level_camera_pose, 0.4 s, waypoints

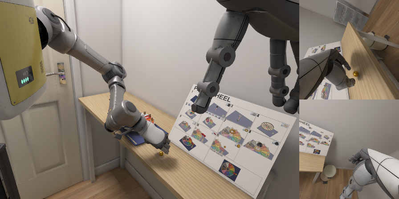R 123 81 212, 0 100 0, 99 0 16, 104, tips 9 -10 133, 25 112 135, 7 113 135, -11 113 131. L 75 485 639, 37 81 46, -78 0 62, 17, tips 15 -27 134, 17 -74 136, 7 -48 78, -11 -43 71. Base. Camera 519, 2 38 93, 100 -5 0
R531520303500600500599500516104t500500500i500500500m500500500r500500500 L519621410537581546422500562017t500500500i500500500m500500500r500500500 B500500500

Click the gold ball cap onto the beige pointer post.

L519616410514597518422500562016i500501500m500500501
